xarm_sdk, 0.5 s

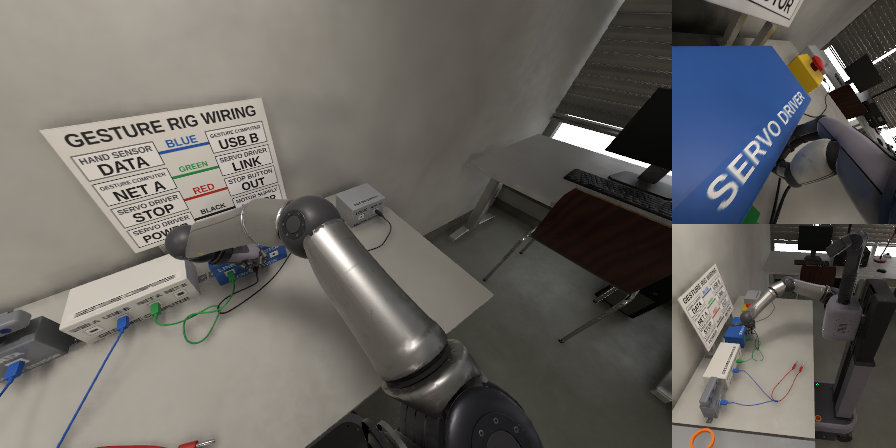R 556 -35 46, 2 0 -100, 6 -100 0, 8, tips 12 31 103, 19 52 105, 6 51 104, -8 36 47. Base. Camera 123 -43 558, 62 -37 -69, -51 -86 0
arm.set_servo_cartesian([555.7, -34.7, 46.2, 179.9, -1.4, 3.2])
arm.set_gripper_position(83)
arm.move_thumb(12.1, 31.3, 103.1)
arm.move_index(19.3, 52.1, 104.8)
arm.move_middle(5.9, 51.4, 104.5)
arm.move_ring(-8.4, 35.9, 47.0)
base.move(0.0, 0.0, 0.0)

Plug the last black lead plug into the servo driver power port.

arm.set_servo_cartesian([557.6, -33.4, 46.3, 179.9, -1.2, 3.2])
arm.set_gripper_position(138)
arm.move_thumb(11.9, 28.1, 103.1)
arm.move_index(19.2, 55.4, 105.0)
arm.move_middle(6.3, 54.5, 104.6)
arm.move_ring(-8.4, 35.4, 47.3)
base.move(-0.4, -0.1, 0.0)
